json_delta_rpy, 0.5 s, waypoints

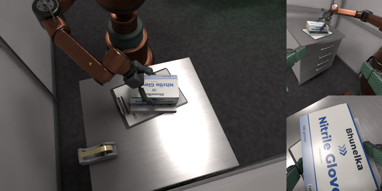R 583 -585 60, 49 29 -82, 51 -86 0, 138. L 438 64 279, -8 -94 -33, -100 7 4, 138. Camera 767 -987 839, -24 40 -88, 86 51 -1

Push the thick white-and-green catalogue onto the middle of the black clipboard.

{"right": {"position": {"x": -16.3, "y": 3.5, "z": 62.0}, "rotation": {"roll": 0.1, "pitch": 0.0, "yaw": -7.0}}, "left": {"position": {"x": -0.1, "y": 0.2, "z": 0.1}}}
